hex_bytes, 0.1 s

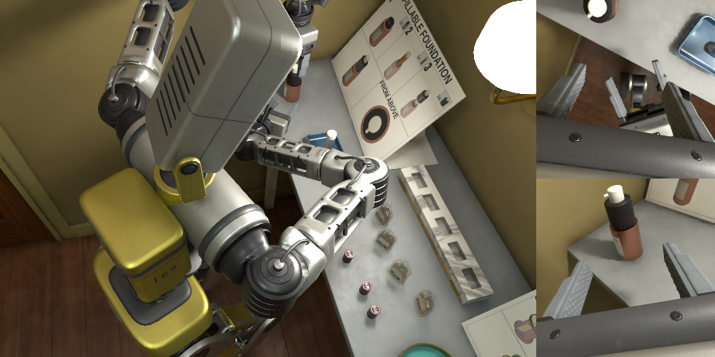R 75 854 805, 38 26 89, 92 0 -40, 75. L 98 744 845, 0 100 0, 51 0 -86, 80. Base. Camera 943, 5 83 55, 100 -5 0

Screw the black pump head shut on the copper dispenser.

done
